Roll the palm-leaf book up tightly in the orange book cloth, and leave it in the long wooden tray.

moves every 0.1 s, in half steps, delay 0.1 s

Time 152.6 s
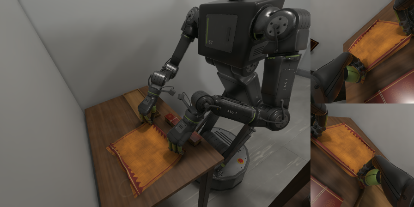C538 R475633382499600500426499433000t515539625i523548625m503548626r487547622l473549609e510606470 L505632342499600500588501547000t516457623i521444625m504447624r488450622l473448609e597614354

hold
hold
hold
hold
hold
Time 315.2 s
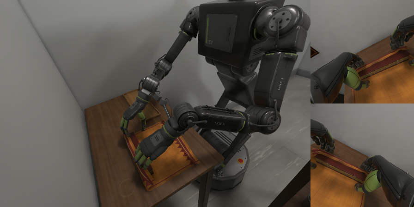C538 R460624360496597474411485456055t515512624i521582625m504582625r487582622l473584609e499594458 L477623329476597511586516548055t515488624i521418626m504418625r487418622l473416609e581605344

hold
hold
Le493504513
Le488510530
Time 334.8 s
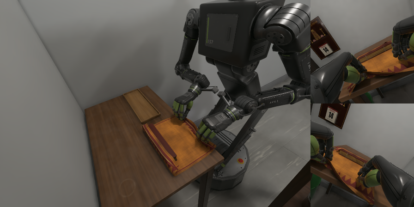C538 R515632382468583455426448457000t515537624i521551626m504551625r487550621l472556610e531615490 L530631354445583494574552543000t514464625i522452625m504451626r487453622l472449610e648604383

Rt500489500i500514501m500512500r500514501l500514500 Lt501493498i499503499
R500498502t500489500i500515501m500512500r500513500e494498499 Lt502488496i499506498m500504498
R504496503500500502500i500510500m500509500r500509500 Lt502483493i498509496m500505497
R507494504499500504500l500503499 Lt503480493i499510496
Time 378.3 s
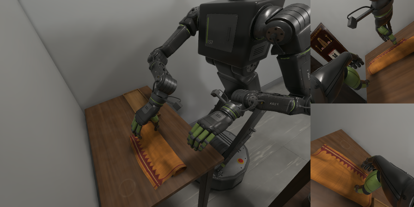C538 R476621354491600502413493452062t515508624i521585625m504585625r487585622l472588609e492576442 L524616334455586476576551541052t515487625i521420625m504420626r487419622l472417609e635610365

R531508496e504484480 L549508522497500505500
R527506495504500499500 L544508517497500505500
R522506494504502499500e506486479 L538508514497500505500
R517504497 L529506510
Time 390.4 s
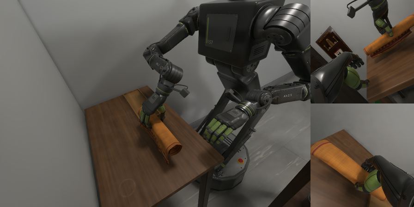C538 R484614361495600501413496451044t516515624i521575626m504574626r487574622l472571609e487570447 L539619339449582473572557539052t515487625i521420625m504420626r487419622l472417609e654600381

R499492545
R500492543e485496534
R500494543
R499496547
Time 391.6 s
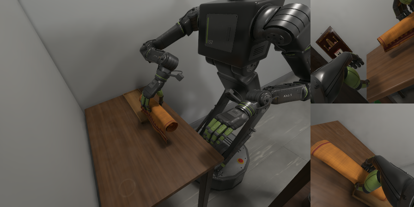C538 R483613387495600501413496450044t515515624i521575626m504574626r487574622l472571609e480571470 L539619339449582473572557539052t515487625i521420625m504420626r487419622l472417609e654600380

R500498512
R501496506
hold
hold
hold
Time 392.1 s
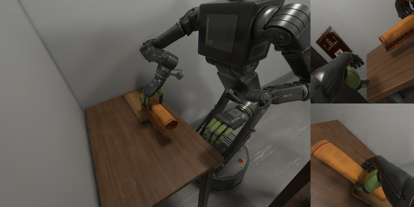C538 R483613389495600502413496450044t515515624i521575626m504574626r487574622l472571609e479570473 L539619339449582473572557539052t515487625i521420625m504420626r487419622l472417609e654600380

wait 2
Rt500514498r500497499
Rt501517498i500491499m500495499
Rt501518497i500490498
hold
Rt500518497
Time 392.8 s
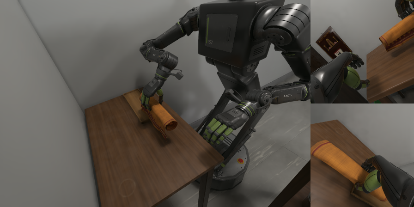C538 R483613389495600502413496450044t516515625i521575626m504574626r487573622l472571609e479570473 L539619339449582473572557539052t515487625i521420625m504420626r487419622l472417609e654600380

hold
hold
hold
hold
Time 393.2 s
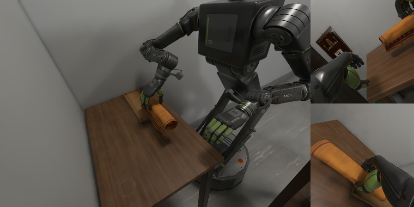C538 R483613389495600502413496450044t516515625i521575625m504574626r487573622l472571609e479570473 L539619339449582473572557539052t515487625i521420625m504420626r487419622l472417609e654600380

hold
R500498502
R498498502 B499500500
R496498499 B497500500
R494496499 B496500500
R493494496 B494500500
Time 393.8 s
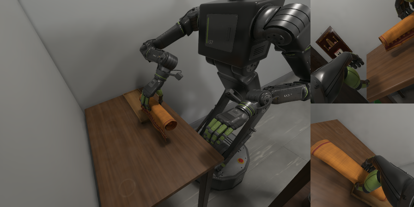C538 R483613389495600502413496450044t516515625i521575625m504574626r487573622l472571609e480570473 L539619340450582473572557539052t515487625i521420625m504420626r487419622l472417609e654600381

R487494493 B493500500
R487496493 B492500500
R485496493 B490500500
R481496492 B489500500
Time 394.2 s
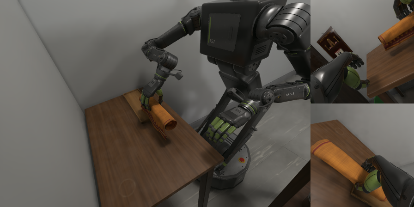C538 R483613388495600502413496450044t516515625i521575625m504574626r487573622l472571609e482570474 L542619341450582473572557539052t515487625i521420625m504420626r487419622l472417609e657600382

R480496490 B488500500
R478496489 B487500500
R476496489 B486500500
R476496489 B486500500
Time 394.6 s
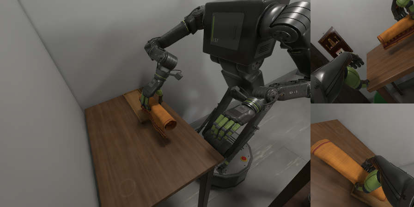C538 R482613389495600502413497450044t516515625i521575625m504574626r487573622l472571609e487569475 L547619344450582473572557539052t515487625i521420625m504420626r487419622l472417609e662600385

R474498487 B485500500
R472496486e498488491 B484500500
R472494486 B484500500
R474496487 B484500500
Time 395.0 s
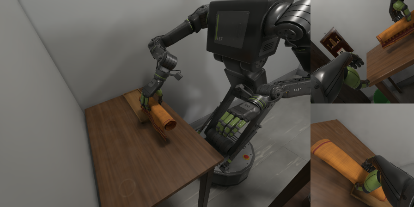C538 R482613388495600502413496450044t516515625i521575625m504574626r487573622l472571609e493568476 L553619347450582473572557539052t515487625i521420625m504420626r487419622l472417609e667600388

R472498486 B484500501
R472494486 B484500501
R472496488 B484500500
R472496488 B484500500
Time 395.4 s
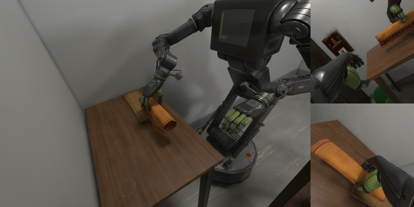C538 R482613388495600502414497450044t516515625i521575625m504574626r487573622l472571609e499567477 L560619350450582473572557539052t515487625i521420625m504420626r487419622l472417609e674600391

R474496489 B485500500
R476496487 B486500500
R476498489 B486500500
R478496489 B486500500
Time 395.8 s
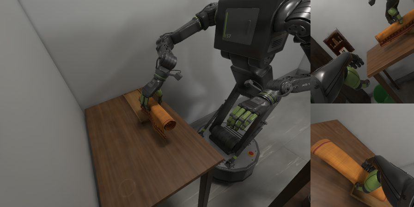C538 R482613388495600502414497450044t516515625i521575625m504574626r487573622l472571609e505566477 L565619353450582473572557539052t515487625i521420625m504420626r487419622l472417609e680600394

R482496490 B488500500
R483496493 B489500500
R483496493 B490500500
R485496493 B492500500
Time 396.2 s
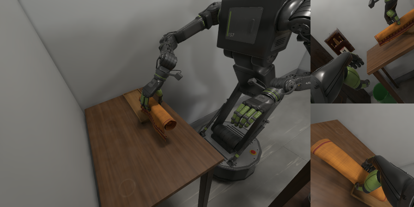C538 R482613388495600502413497450044t516515625i521575625m504574626r487573622l472571609e510565477 L570619356450582473572557539052t515487625i521420625m504420626r487419622l472417609e685600397

R489496494 B493500500
R490496498 B494500500
R492496498 B496500500
Re497492495 B497500500
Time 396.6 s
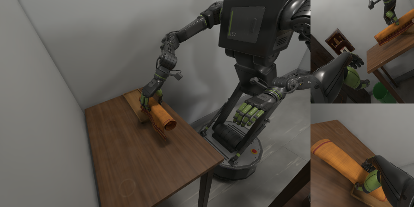C538 R482613388495600502414496450044t516515625i521575625m504574626r487573622l472571609e514565477 L573619357450582473572557539052t515487625i521420625m504420626r487419622l472417609e688600398

hold
R500496502
hold
hold
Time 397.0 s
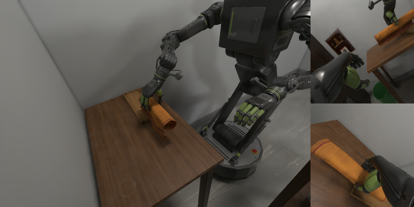C538 R482613388495600502413496450044t516515625i521575625m504574626r487573622l472571609e514564477 L573619357450582473572557539052t515487625i521420625m504420626r487419622l472417609e688600399

hold
hold
hold
hold
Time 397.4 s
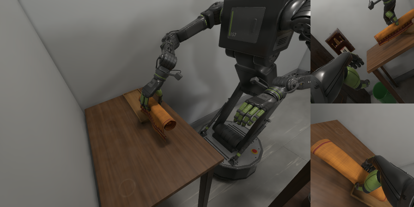C538 R482613388495600502414496450044t516515625i521575625m504574626r487573622l472571609e514564477 L573619357450582473572557539052t515487625i521420625m504420626r487419622l472417609e688600399

hold
hold
hold
hold
hold
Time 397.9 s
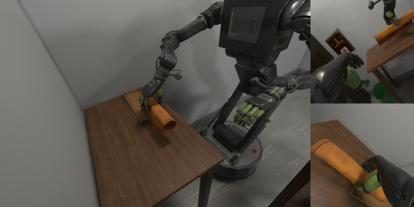C538 R482613388495600502414496450044t516515625i521575625m504574626r487573622l472571609e514564477 L573619357450582473572557539052t515487625i521420625m504420626r487419622l472417609e688600399

hold
Re509522498
Re520548494
Re528558491
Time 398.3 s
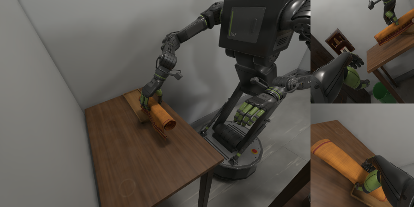C538 R482613388495600502414496450044t516515625i521575625m504574626r487573622l472571609e515566477 L573619357450582473572557539052t515487625i521420625m504420626r487419622l472417609e688600399

Re531556488
Re534552484
Re536550481
Re539546477
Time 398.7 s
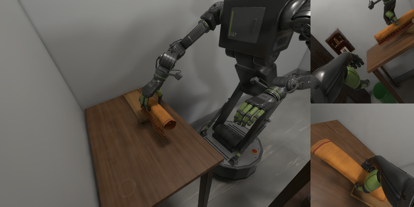C538 R482613388495600501414497450044t516515625i521575625m504574626r487573622l472571609e521578474 L573619357450582473572557539052t515487625i521420625m504420626r487419622l472417609e688600399

R502496500e542544474
Re545538470
Re547534469
Re550530465
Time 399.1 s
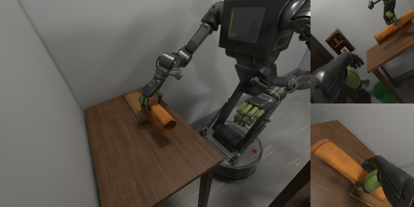C538 R482612388495600501414496450044t516515625i521575625m504574626r487573622l472571609e531588468 L573619357449582473572557539052t515487625i521420625m504420626r487419622l472417609e688600399

Re552526463
Re553520461
R502496502e543512468
hold
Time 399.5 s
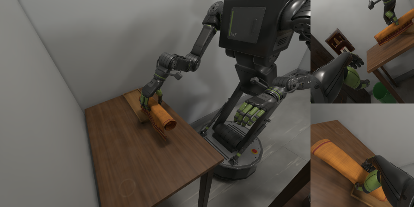C538 R482613388495600501414497450044t516515625i521575625m504574626r487573622l472571609e542593460 L573619357450582473572557539052t515487625i521420625m504420626r487419622l472417609e688600399

hold
hold
hold
hold
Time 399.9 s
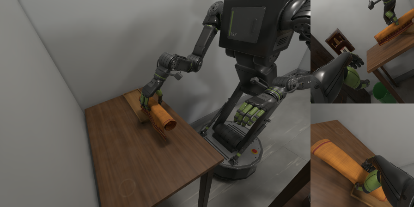C538 R482613388495600502414496450044t516515625i521575625m504574626r487573622l472571609e544594458 L573619357450582473572557539052t515487625i521420625m504420626r487419622l472417609e688600399

hold
hold
hold
hold
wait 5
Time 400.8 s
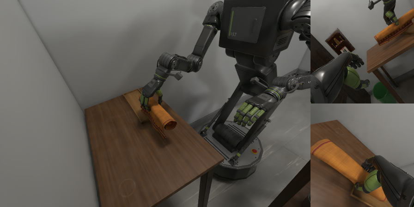C538 R482613388495600502414496450044t516515625i521575625m504574626r487573622l472571609e544594458 L573619357450582473572557539052t515487625i521420625m504420626r487419622l472417609e688600399

hold
hold
hold
hold
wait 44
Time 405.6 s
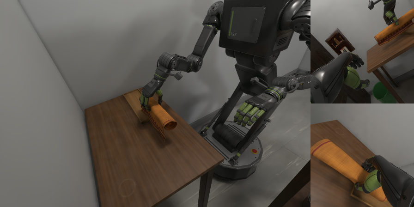C538 R482613388495600502414496450044t516515625i521575625m504574626r487573622l472571609e544594458 L573619357450582473572557539052t515487625i521420625m504420626r487419622l472417609e688600399

hold
hold
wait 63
R499496504
R499496506e493500507
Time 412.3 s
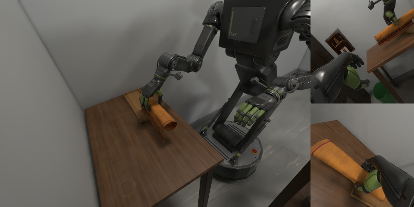C538 R482613388495600502414496450044t516515625i521575625m504574626r487573622l472571609e544594458 L573619357450582473572557539052t515487625i521420625m504420626r487419622l472417609e688600399

R500496508
R502496513e489502516
R502494519500500502500
R501494525e489506526
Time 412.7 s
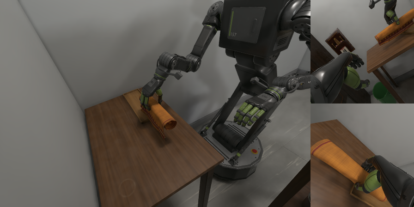C538 R482613390494600502413496450044t516515625i521575625m504574626r487573622l472571609e543594460 L573619357449582473572557539052t515487625i521420625m504420626r487419622l472417609e688600399

R502494529e483506535
R501494535500500502500e477506542
R500494539e478506547
R500494541500500502500e478504549
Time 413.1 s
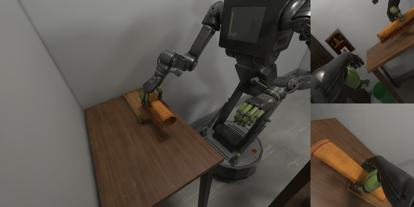C538 R482612396493600501414494450044t516515625i521575625m504574626r487573622l472571609e539596468 L573619357450582473572557539052t515487625i521420625m504420626r487419622l472417609e688600399

R501494545500500502500e479502553
R503494547500500502500e481502555
R500494549
R500498549500500502500
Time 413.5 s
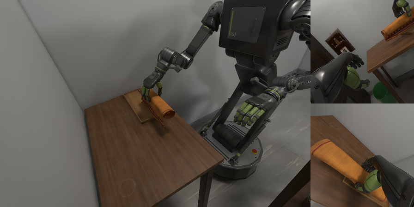C538 R482611405491600501414493450044t516515625i521575625m504574626r487573622l472571609e535597480 L573619357450582473572557539052t515487625i521420625m504420626r487419622l472417609e688600399

R500498549
R502496549500500502500
R502496549
R504498550500500502500
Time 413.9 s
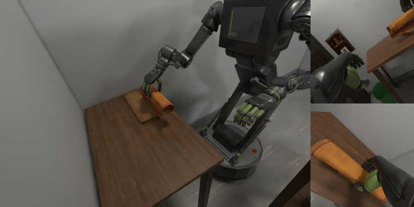C538 R482611416489599501414491450044t516515625i521575625m504574626r487573622l472571609e535599489 L573619357450582473572557539052t515487625i521420625m504420626r487419622l472417609e688600399

R504498550
R502498551500500502500
R500496551
R498496551e503500547
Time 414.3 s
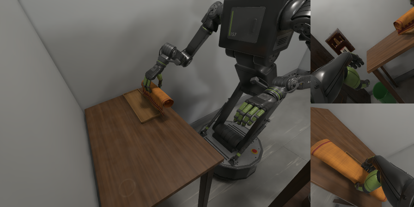C538 R482611427488599500414490450044t516515625i521575625m504574626r487573622l472571609e537601499 L573619357450582473572557539052t515487625i521420625m504420626r487419622l472417609e688600399

R495498548500500500500
R491498547
R491500545
R491502543
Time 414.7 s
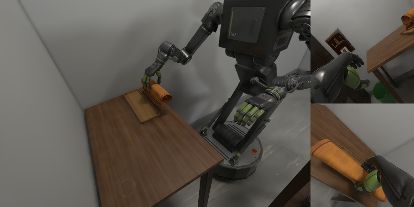C538 R481611438488599500414489450044t516515625i521575625m504574626r487573622l472571609e538601509 L573619357450582473572557539052t515487625i521420625m504420626r487419622l472417609e688600399

R492504539
R491506533
R491510525
R492514521
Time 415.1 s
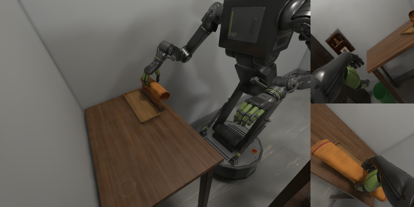C538 R479613446488599500414489450044t516515625i521575625m504574626r487573622l472571609e540601516 L573619358450582473572557539052t515487625i521420625m504420626r487419622l472417609e688600399

R495516513
R498514508
R499510504
R502508502
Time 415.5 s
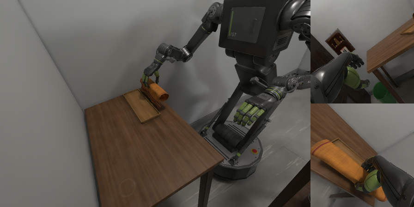C538 R478617448488599500414490450044t516515625i521575625m504574626r487573622l472571609e542601519 L573619358450582473572557539052t515487625i521420625m504420626r487419622l472417609e688600399

hold
R500500500
hold
hold
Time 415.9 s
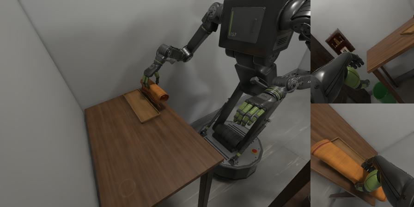C538 R478618449488599500414490450044t516515625i521575625m504574626r487573622l472571609e543601520 L573619358450582473572557539052t515487625i521420625m504420626r487419622l472417609e688600399

hold
hold
hold
R502496498
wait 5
R500498498e508508491
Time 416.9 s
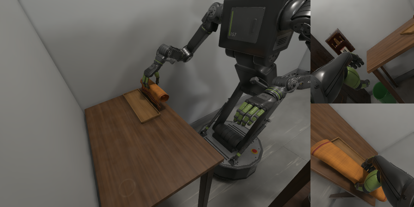C538 R478618448488599500414490450044t516515625i521575625m504574626r487573622l472571609e543602520 L573619358450582473572557539052t515487625i521420625m504420626r487419622l472417609e688600399

Re522524472
Re531534455
Re535534448
R502496500e536530444
